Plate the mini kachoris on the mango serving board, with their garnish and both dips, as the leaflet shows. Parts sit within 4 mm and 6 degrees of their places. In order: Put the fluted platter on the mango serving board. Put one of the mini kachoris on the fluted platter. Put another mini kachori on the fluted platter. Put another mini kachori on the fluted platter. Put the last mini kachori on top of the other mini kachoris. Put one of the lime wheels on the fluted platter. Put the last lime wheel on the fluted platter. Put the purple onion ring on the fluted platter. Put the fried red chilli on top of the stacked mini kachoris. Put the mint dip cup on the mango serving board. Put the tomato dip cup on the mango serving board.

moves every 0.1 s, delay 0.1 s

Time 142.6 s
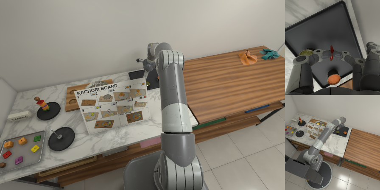C550 R501691467481596519521485597002t500485658i530609669m500510661r470609669e524583364

R443494475499492500500e480485491
R444494475499492500500
R444494475500491500500
R444494475500491500500
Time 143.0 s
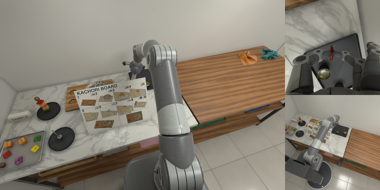C550 R476688456479596516509485599002t500485658i530609669m500510661r470609668e514576360

R444494474499491500500
R443494474499491500500
R443494475500492500500
R443494475500492500500
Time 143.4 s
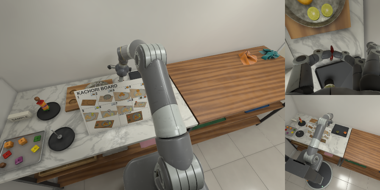C550 R450686444477597513495486599002t500485658i530609669m500510661r470609668e503573356

R444494475500492500500
R444495475500493500500
R446495476500493501500
R450496477500494501500
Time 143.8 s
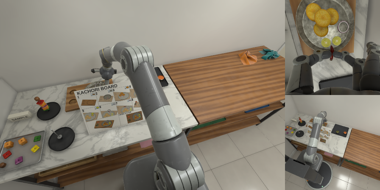C550 R425683433476597510484485598002t500485658i530609669m500510661r470609668e491573351

R457498481500495500500
R465501484500496500500
R476505489
R488508494
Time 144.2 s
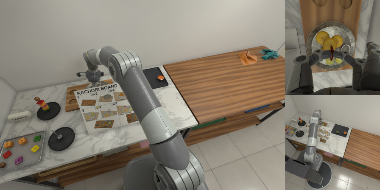C550 R406682424475597508476486596002t500485658i530609669m500510661r470609668e481577348

R496507498
R499504500
hold
hold
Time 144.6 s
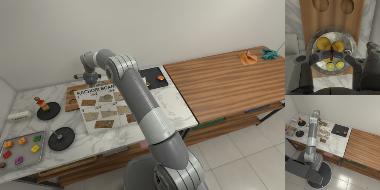C550 R402685422475596508476485596002t500485658i530609669m500510661r470609668e479579348

hold
R500506501500499500500
R499512501
R500513501
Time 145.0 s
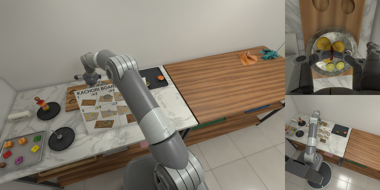C550 R402687423475596508475485596002t500485658i530609669m500510661r470609668e479580349

R500509500
R500504500
R500502500
hold
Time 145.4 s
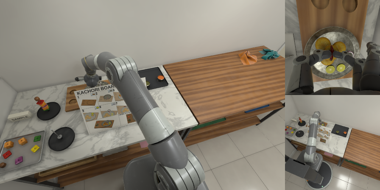C550 R402690423475596508475485596002t500485658i530609669m500510661r470609668e478582349

hold
hold
Rt500501499i500501499m500497498r500501500
Rt500501500i500501500m500499500
Rt500499500i500500501m500501500r500499500
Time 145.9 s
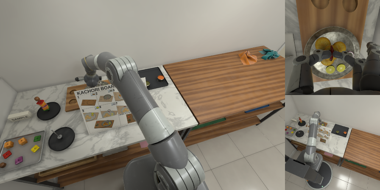C550 R402691423475596508475485596002t500484658i530610668m500510660r470610668e478582349

Rt500498500i500499501m500502500r500499500
Rt500496500m500504500
Rt500495500m500504500
Ri500499500m500503500
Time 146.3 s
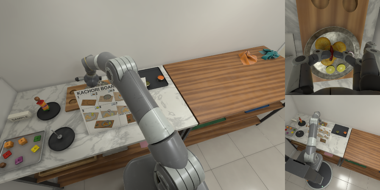C550 R402691423475596508475485596007t500483657i530607671m500513660r470609668e478582349

Rt500496501i500499500
Ri500499500
R500494500i500507495
R501486500t500500501i500512492m500502500r500504497
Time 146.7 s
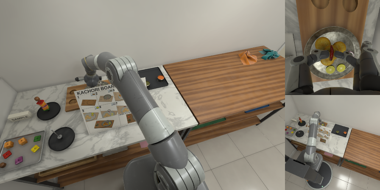C550 R402691423475596508475486596013t500479658i530599675m500515660r470609668e478582349

R505478501499500497500t500502500i500522485r500508495
R509475503498500494500i500517488r500511492
R511477504498499492500r500510493
R514481504498499492500t500501500r500507495
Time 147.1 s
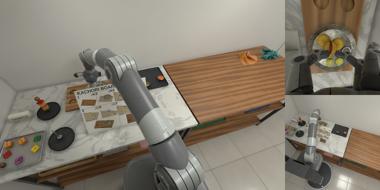C550 R405681423480598507474488596013t500480658i530616665m500517660r470618662e478579348

R513486504498500494500t500501500i500505496r500504497
R510491503i500505496r500502498
R505496502i500505496
R503499501i500505495
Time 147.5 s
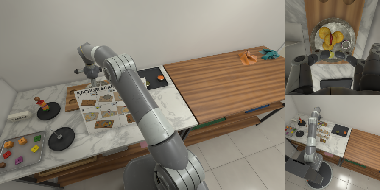C550 R410676425487599505473492596012t500481658i530621661m500517660r470624658e477579347

hold
Ri500504496
Ri500503497
Ri500503497
Ri500505496
Rt500492508m500508507
Rt500472518m500531518
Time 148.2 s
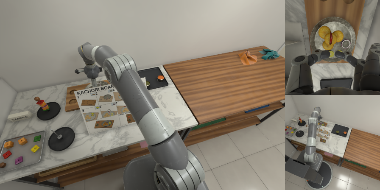C550 R410676425487599505473492596012t500481658i530620661m500517660r470624657e477579347

Rt500444520m500550519
Rt500438511m500557510
Rt500455501m500539501
Rm500525496
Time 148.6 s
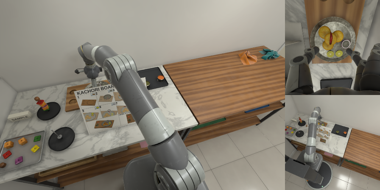C550 R410676425487599505473492596109t500433681i530623658m500566682r470624657e477579347

Rt500489496m500511497
hold
Rt500500499i500501499m500497500
R504499501t500510499m500488500
